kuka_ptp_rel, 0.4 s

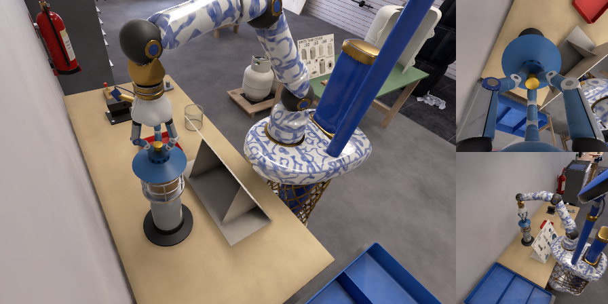R joints 10 30 33 74 -16 81 -173, 558 100 398, -1 -1 -100, -96 -27 1, 22, tips 0 -19 146, 16 10 147, -16 9 146. Torso joints 592. Base. Camera 616 558 839, -35 -61 -71, -91 40 10

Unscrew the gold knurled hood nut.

PTP_REL {A1 5.39, A2 2.09, A3 9.53, A4 0.42, A5 -5.40, A6 0.89, A7 0.44}
GRIP(7.0)
